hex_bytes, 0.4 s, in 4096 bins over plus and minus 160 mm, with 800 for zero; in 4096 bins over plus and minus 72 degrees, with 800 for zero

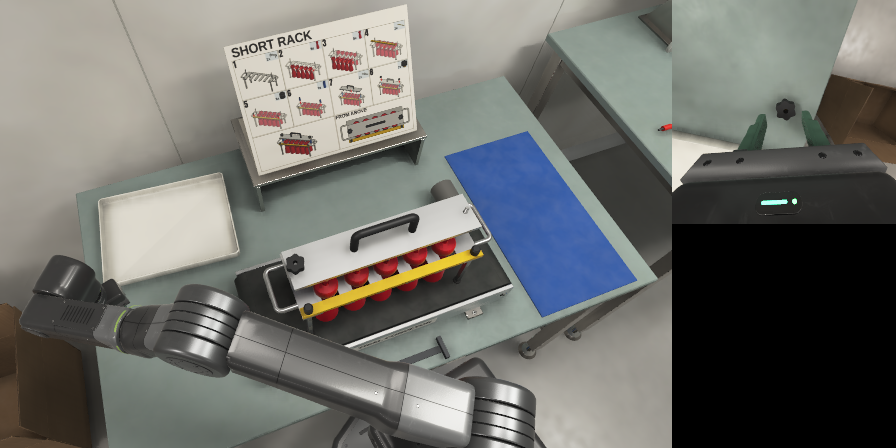R -464 1021 342, 0 100 0, -79 0 -61, 50. Base. Camera 1082, 1 87 50, 100 -1 0

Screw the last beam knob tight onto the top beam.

80181E8498048037FA8B2800800800
